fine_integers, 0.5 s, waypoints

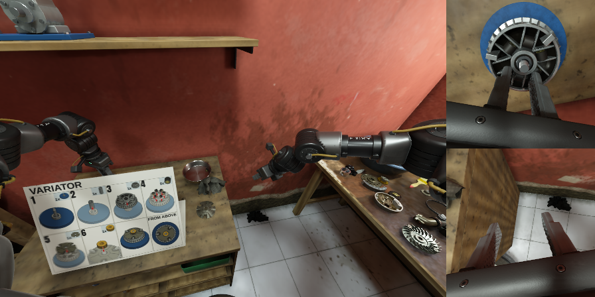R 607 -94 103, 39 31 -87, 63 -78 0, 55. L 528 627 72, 0 0 -100, 16 99 0, 25. Base. Camera 135 12 623, 77 11 -63, 14 -99 0
60715,-9427,10319,-27131,-9604,-7273,5505,52839,62749,7204,2477,31305,-70,2488,0,0,0

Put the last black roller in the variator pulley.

60727,-9437,10307,-27131,-9602,-7270,5505,53578,60701,10051,3567,31203,-76,1913,-1,-1,1
